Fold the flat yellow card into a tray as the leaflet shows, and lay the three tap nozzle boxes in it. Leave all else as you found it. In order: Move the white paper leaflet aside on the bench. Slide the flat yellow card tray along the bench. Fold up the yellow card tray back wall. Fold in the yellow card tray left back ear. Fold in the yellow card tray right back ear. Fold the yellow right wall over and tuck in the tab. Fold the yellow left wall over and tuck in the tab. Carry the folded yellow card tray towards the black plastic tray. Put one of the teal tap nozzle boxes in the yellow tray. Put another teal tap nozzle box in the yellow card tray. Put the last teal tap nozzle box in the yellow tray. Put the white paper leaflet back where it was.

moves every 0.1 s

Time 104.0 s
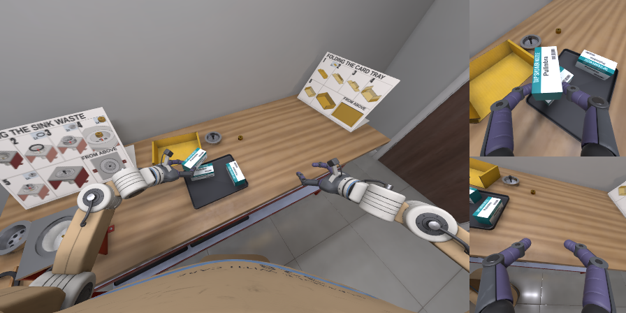C551 R564623334469557576588486546055t500464646i500535647e622584236 L448632346536562569589500454040t500528646i500471646e410607245 E500552

L469499521500473500500
L469499522500473500500
L469499521500474501500
L468498521500474501500
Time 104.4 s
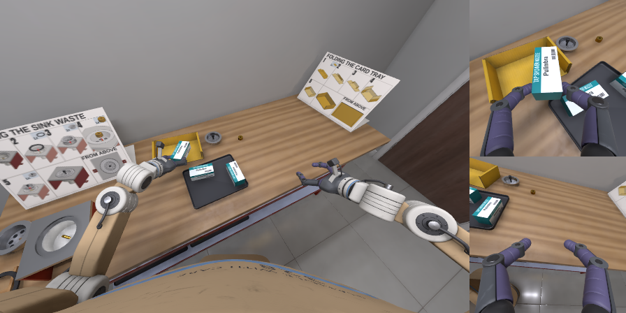C551 R564623335469557576588486546055t500464646i500535647e622584236 L435632356510563577599499489040t500528646i500471646e416608245 E500552

L468498522501473501500
L469499522501473501500
L470499520500475501500
L480498512500484501500
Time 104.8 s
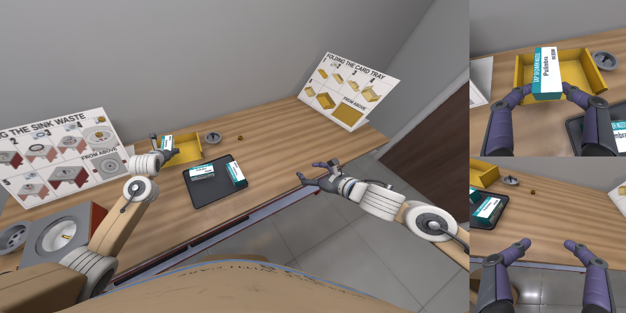C551 R564623334469557576588486546055t500464646i500535647e622584236 L422632365482563576597498525040t500528646i500471646e417605257 E500552

hold
hold
L499499499500499501500
hold
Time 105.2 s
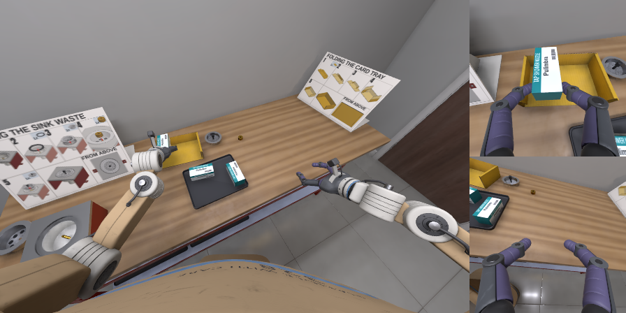C551 R564623334469557576588486546055t500464646i500535647e622584236 L420632366477563575595499530040t500528646i500471646e417604259 E500552

hold
L496512508500501501500e501498504
L494524515500502501500e504497507
L494530515e506497509
